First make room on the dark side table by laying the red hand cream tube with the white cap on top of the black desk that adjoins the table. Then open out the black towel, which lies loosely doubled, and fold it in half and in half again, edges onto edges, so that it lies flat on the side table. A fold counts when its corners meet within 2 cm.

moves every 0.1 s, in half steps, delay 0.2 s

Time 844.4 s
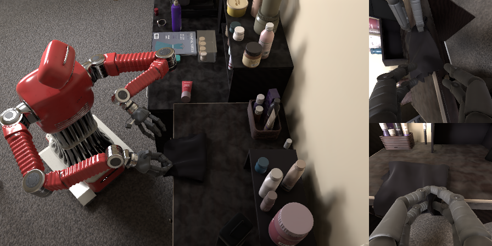C556 R477811404587549506507500400000t518496647i518505648m482510645r482490646e349799379 L465811445570553452452584525053t519535647i518466647m482466647r482534647e473785539

hold
hold
hold
hold
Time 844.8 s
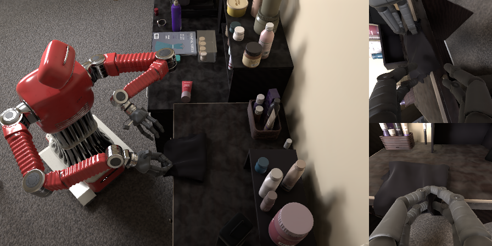C556 R477811404587549506507500400000t518496647i518505648m482510645r482490646e349799379 L464812446570553452457585530053t519535647i518466647m482466647r482534647e473785538

hold
L500498500
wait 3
L499504498497500495500t500499500i500501500m500501500r500499500
L499512494494500492500t500498500
L499516494494500492500t500496499i500506499m500506499r500494499
L499516494493500490500t500498500i500502500m500502500r500499500
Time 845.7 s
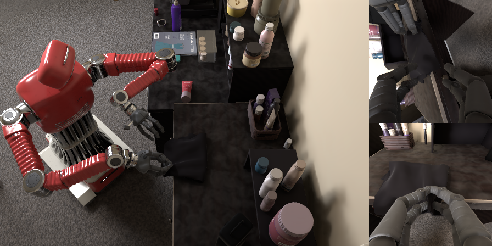C556 R477811404587549506507500400000t518496647i518505648m482510645r482490646e349799379 L464813445571551451458586529053t519535647i518466647m482466647r482534647e473785537

L497516495493500490500r500499500
L497516495493500490500
L498516492493500490500
L500514491494500492500
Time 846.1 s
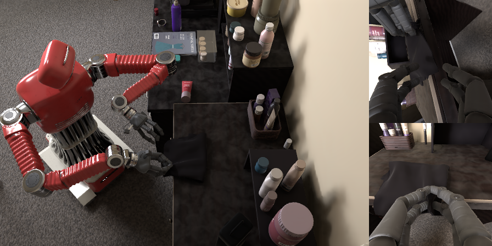C556 R477811404587549506507500400000t518496647i518505648m482510645r482490646e349799379 L464817443574544449464590525047t519532647i518469647m482469647r482532646e474789535

L508512489
L519510489499500498500
L523506487
L522506485
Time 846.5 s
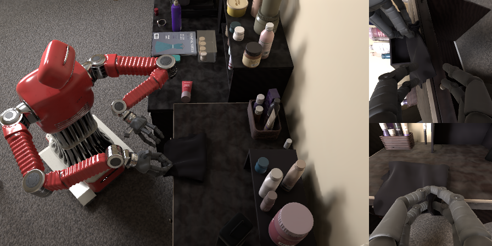C556 R477811404587549506507500400000t518496647i518505648m482510645r482490646e349799379 L465821441576537448469593521048t519532647i518468647m482468647r482532646e474792533

L519502484
L517498485
L516496488
L517496490
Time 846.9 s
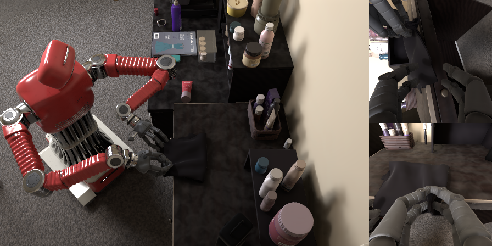C556 R477811404587549506507500400000t518496647i518505648m482510645r482490646e349799379 L470823438577537448469593521048t519532647i518468647m482468647r482532646e474793533

L509496496
L502496499
hold
hold
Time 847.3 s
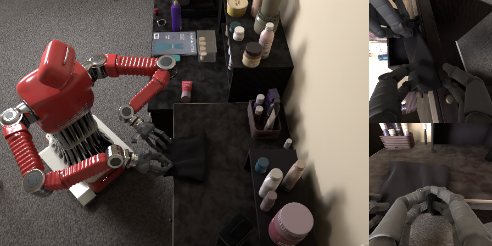C556 R477811404587549506507500400000t518496647i518505648m482510645r482490646e349799379 L473823435577537447469593521048t519532647i518468647m482468647r482532646e474793534

L498496501500502500500t500496500i500504500m500504500r500497500
L497496504501504502500t500496499i500505499m500505499r500495499
Lt500488497i500517496m500517496r500483496
L497496504503502501500t500498500i500502500m500502500r500499500
L496496502504504503500t500497501i500502501m500502501r500499501
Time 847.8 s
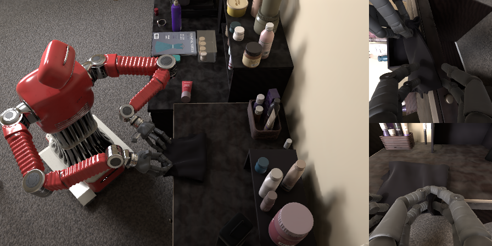C556 R477811404587549506507500400000t518496647i518505648m482510645r482490646e349799379 L473822436575538446469593522041t519529646i518472646m482472646r482529646e474793535

L495496504502504504500t500497501i500500502m500501502r500500502
L495496504501502502500t500492501i500503501r500493501
L497498504501502502500t500494500i500506500m500506500r500489500
L496498502502504504500t500495500i500508500m500505500r500489500
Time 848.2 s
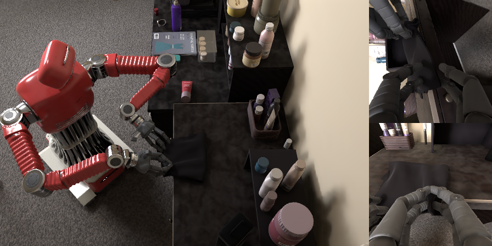C556 R477811404587549506507500400000t518496647i518505648m482510645r482490646e349799379 L472822436573540445468592524030t519523646i518477647m482477647r482524646e474793536

L497498504t500494500i500505500m500505500r500495500
L497496504503504501500i500505500m500505500r500495500
Lt500495500i500505500m500505500r500495500
L496496502501502502500t500495500i500505500m500505500
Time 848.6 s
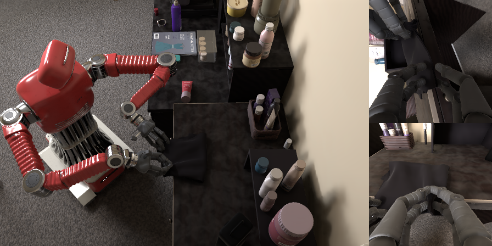C556 R477811404587549506507500400000t518496647i518505648m482510645r482490646e349799379 L472823436572542444467591526015t519515647i518484647m482483647r482514647e474792538

Lt500495500i500505500m500505500r500495500
Lt500495500i500506500m500505500r500495500
Lt500495500i500506500m500506500r500495500
Lt500495500i500506500m500506500r500494500
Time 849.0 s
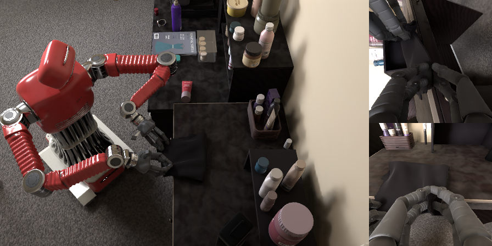C556 R477811404587549506507500400000t518496647i518505648m482510645r482490646e349799379 L472823436570543444466590527004t519509647i518489647m482488647r482509647e474792538

Lt500495500i500506500m500507499r500493500
Lt500494499i500507499m500509498
Lt500496498i500506498m500508497r500493497
Lt500486493i500520490m500523489r500479489
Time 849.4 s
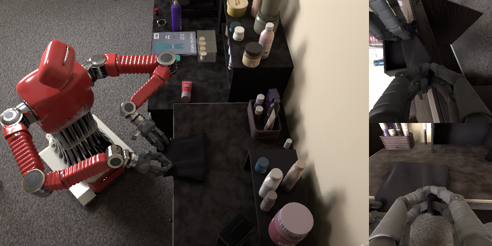C556 R477811404587549506507500400000t518496647i518505648m482510645r482490646e349799379 L472823436570543444466590527000t519505648i518493648m482489649r482507649e474792538

Lt500477487i500533480m500535479r500467479
Lt500473483i500538473m500541472r500461472
L498494501m500541473
L498482501r500461473
L498472501
L497468499i500538474
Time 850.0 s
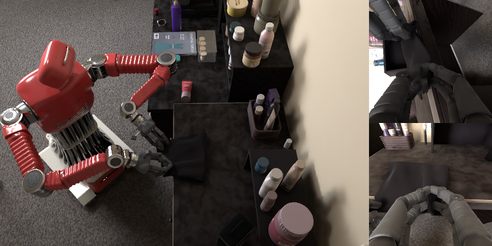C556 R477811404587549506507500400000t518496647i518505648m482510645r482490646e349799379 L472822436570543444466590527000t519503647i518494648m482490648r482506648e474792538

L497468499
L497468499
L501468497501500502500e497478499
L509466496504500505500
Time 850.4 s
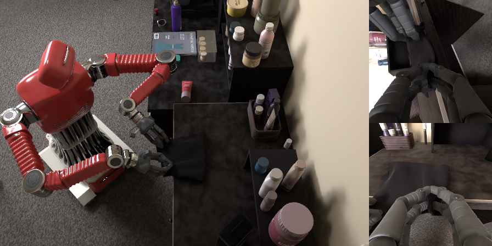C556 R477811404587549506507500400000t518496647i518505648m482510645r482490646e349799379 L471816436570543444466590527000t519503647i518494648m482491648r482506648e474789538

L517464494506500508500
L521462492507500510500
L523464492507500510500
L522462490506500508500
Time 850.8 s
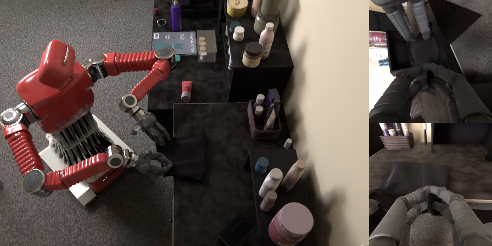C556 R477811404587549506507500400000t518496647i518505648m482510645r482490646e349799379 L474809435568548445462587530000t519503647i518494648m482491648r482506648e473784539

L520468491506500508500
L521474492504500505500
L522482494
L520484495
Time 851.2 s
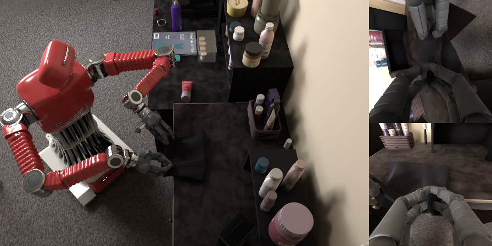C556 R477811404587549506507500400000t518496647i518505648m482510645r482490646e349799379 L479802433565555448456583534000t519503647i518494648m482491648r482506648e472780538

L520484495
L520484495
L518484496
L508490498
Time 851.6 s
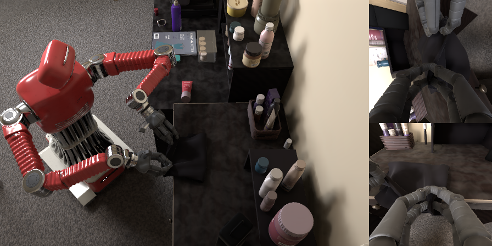C556 R477811404587549506507500400000t518496647i518505648m482510645r482490646e349799379 L484800431565556448456583535000t519503647i518494648m482491648r482506648e472780538

L503494501
hold
hold
hold
hold
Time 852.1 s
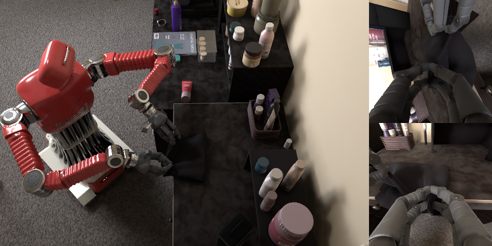C556 R477811404587549506507500400000t518496647i518505648m482510645r482490646e349799379 L486799430565556448457583535000t519503647i518494648m482491648r482506648e472779538

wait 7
L485502510499506498500
L472510516496512497500
L468514517496514495500
L468516517498512496500
L466518516498514496500
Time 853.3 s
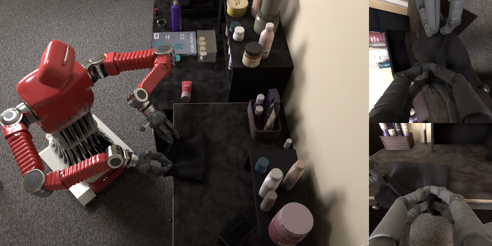C556 R477811404587549506507500400000t518496647i518505648m482510645r482490646e349799379 L483800432563554444459584536000t519503647i518494648m482491648r482506648e473781541

L467518518496514497500
R499496503 L467518518496514497500
R500496504 L472514516496514497500
R503496505 L490516511503514501500
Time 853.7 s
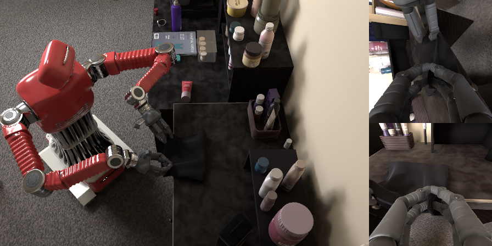C556 R477811404587549506507500400000t518496647i518505648m482510645r482490646e349799379 L476804435558551437465586538000t519503647i518494648m482491648r482506648e473784547

R503496505 L508516507506512504500
R502496504 L514518507507512506500
R500496504 L516516506507512506500
R501496506 L516514506507512506500
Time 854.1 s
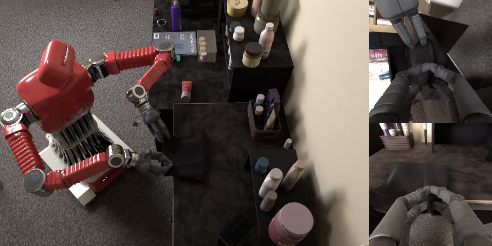C556 R478811404587549506507500400000t518496647i518505648m482510645r482490646e349799379 L473808437552552432469585542000t519503647i518494648m482491648r482506648e473787553

R503496505 L516514506510512506500e496496520
R503496505 L516510506515510508500
R500496504 L513502505521508512500
R502498504 L512502503527508514500
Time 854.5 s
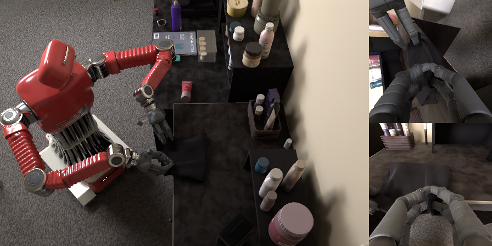C556 R478811405587549506507500400000t518496647i518505648m482510645r482490646e350799380 L477813438543558431469581550000t519503647i518494648m482491648r482506648e472788558

R502498504 L514498502527508514500m500539474
L514498502527506514500
R499496503 L512498501527506514500
L508500498524504513500
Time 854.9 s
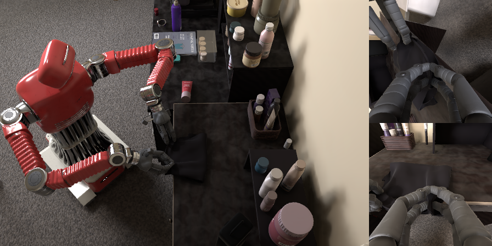C556 R479811406587549506507500400000t518496647i518505648m482510645r482490646e350798380 L480815439532574441466568565000t519503647i518494648m482491648r482507648e472784555

L504500498523502511500
L500500500525500510500
L500502500526498512500
L501502497526498512500
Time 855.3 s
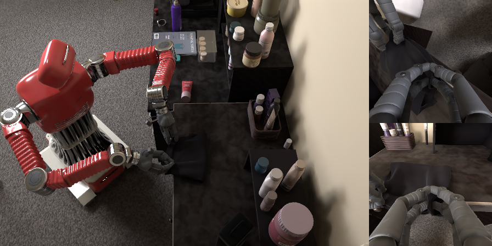C556 R479811406587549506507500400000t518496647i518505648m482510645r482490646e351798380 L481815439523586455462551577000t519503647i518494648m482491648r482507648e472781546

L501502497523500511500
L500502500514500507500
hold
hold
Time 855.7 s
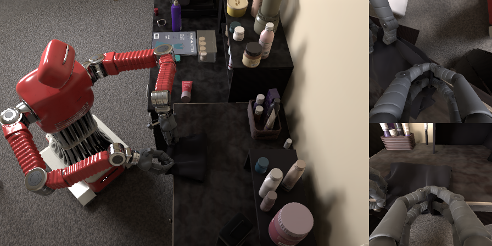C556 R479811406587549506507500400000t518496647i518505648m482510645r482490646e351798380 L481816439515595472458532585000t519503647i518494648m482492648r482507648e472778536

hold
hold
hold
hold
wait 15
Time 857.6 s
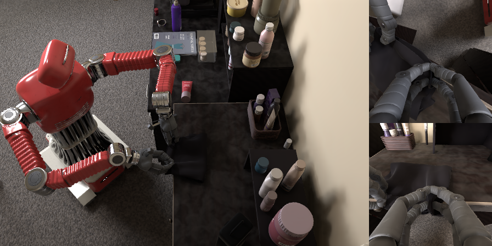C556 R479811406587549506507500400000t518496647i518505648m482510645r482490646e351798380 L481816439514595474458530586000t519503647i518494648m482491648r482507648e472777535

hold
hold
hold
hold
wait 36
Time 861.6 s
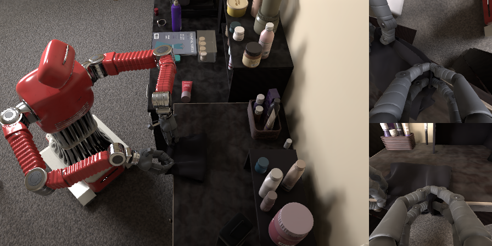C556 R479811406587549506507500400000t518496647i518505648m482510645r482490646e351798380 L481816439514595474458530586000t519503647i518494648m482491648r482507648e472777535

hold
hold
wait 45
R499496498t500524485i500464475m500470482r500533480 L499500503497500499500
R498496496t500516491i500475485m500478490r500524488 L499498503495500498500
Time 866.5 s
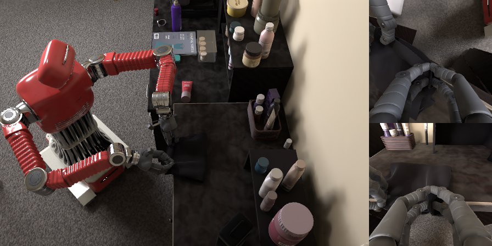C556 R479811406587549506507500400000t518496647i518505648m482510645r482490646e351798380 L481816439514595474458530586000t519503647i518494648m482491648r482507648e472777535

R498496496t500501497i500496495m500494498r500508497 L497496504495500498500
R501498497t500497499i500502498m500498501r500503500 L497496504495500498500
R501498497t500494500i500506499m500501501r500499500 L496496502495502498500
R499496498t500497500i500504500m500499500r500502499 L496496502495502498500
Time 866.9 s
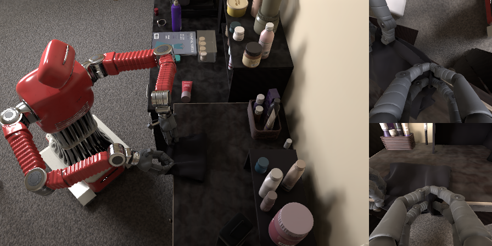C556 R479811405587549506507500400000t518494646i518506647m482511646r482489647e350798380 L481816439515594471459533585000t519503647i518494648m482491648r482507648e472778537

R498496496t500495500i500506500m500501499r500500498 L496496502495500498500
R498496496t500498500i500502500m500500499r500502498 L497494504494500496500e500496513
R498496496t500495500i500505500m500503499r500499498 L499488503488502494500
R498496496t500498500i500502500m500502500r500501499 L499480503483502492500
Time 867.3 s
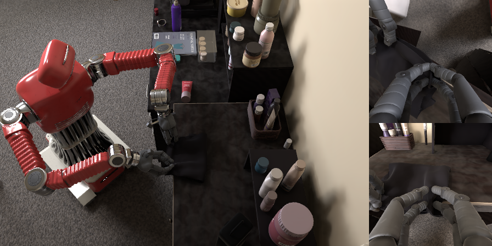C556 R479811404587549506507500400006t518489646i518511646m482513647r482486647e350798380 L481815439516593467460537584000t519503647i518494648m482491648r482506648e472778539

R499494498t500495500i500506500m500505500r500497499 L500478504480502492500
R497494499501500502500t500493500i500508500m500509500r500493499 L499480503480502492500
R493486499508504503500t500490500i500510500m500511500r500488499 L501480502480502492500
R487474500514508502500t500489500i500511500m500511500r500487500 L502480504480502492500
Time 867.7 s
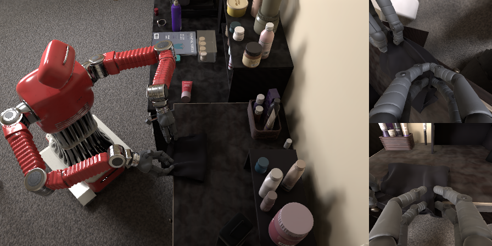C556 R479811404587549506507500400014t518485646i518515646m482517647r482484646e350799380 L481812440521587456463549579000t519503647i518494648m482491648r482506648e472779545

R483468501516508501500t500489500i500512500m500510500r500488501 L500480504480502492500
R481468502519508502500t500499500i500502500m500501500r500500501 L502480504480502492500
R480480509523512502500t500498500i500502500m500501500r500500501 L503480501480502492500
R478492515528514502500t500498500i500503500m500502500r500499500 L503480501480502492500
